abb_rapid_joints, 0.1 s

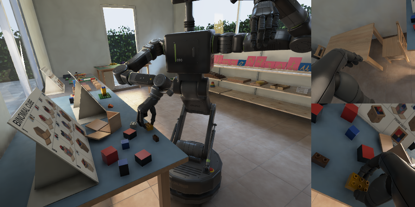R joints 68 21 -88 102 31 -104 114, 470 -76 775, 0 0 -100, 80 -60 0, 25, tips 15 25 124, 23 65 126, 7 66 125, -9 40 60, -21 40 55. L joints 87 77 -38 123 86 -102 42, 377 342 1127, 0 0 -100, -100 0 0, 96, tips 15 12 123, 21 -106 124, 4 -106 125, -13 -107 122, -28 -104 102. Torso joints 253. Base. Camera 1079 309 1146, -82 -45 -34, -46 89 -6
T_ROB_R: MoveAbsJ [67.5,21.3,-87.7,102.2,30.5,-104.2,114.2], vmax, fine, tool0;
T_ROB_R: g_MoveTo 25.2;
T_ROB_R: Set_thumb [14.9,25.2,124.3];
T_ROB_R: Set_index [23.0,65.0,125.5];
T_ROB_R: Set_middle [7.2,65.9,124.9];
T_ROB_R: Set_ring [-9.5,40.5,60.5];
T_ROB_R: Set_little [-20.9,39.5,54.9];
T_ROB_L: MoveAbsJ [86.7,76.5,-38.2,123.4,86.2,-101.8,42.0], vmax, fine, tool0;
T_ROB_L: g_MoveTo 96.0;
T_ROB_L: Set_thumb [15.0,12.0,123.1];
T_ROB_L: Set_index [21.1,-105.7,124.2];
T_ROB_L: Set_middle [4.0,-106.2,125.3];
T_ROB_L: Set_ring [-12.5,-106.9,121.5];
T_ROB_L: Set_little [-28.1,-104.4,102.2];
Set_torso [252.8];
Set_base [0.0,0.0,0.0];

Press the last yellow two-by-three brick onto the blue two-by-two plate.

T_ROB_R: MoveAbsJ [68.7,26.9,-85.7,109.0,32.4,-106.4,113.1], vmax, fine, tool0;
T_ROB_R: g_MoveTo 10.7;
T_ROB_R: Set_thumb [19.8,63.0,108.2];
T_ROB_R: Set_index [20.4,43.9,117.6];
T_ROB_R: Set_middle [5.8,48.1,117.0];
T_ROB_R: Set_ring [-10.0,41.0,57.8];
T_ROB_R: Set_little [-20.7,39.4,53.9];
T_ROB_L: MoveAbsJ [86.7,76.5,-38.2,123.5,86.2,-101.8,42.1], vmax, fine, tool0;
Set_base [0.1,0.0,0.0];
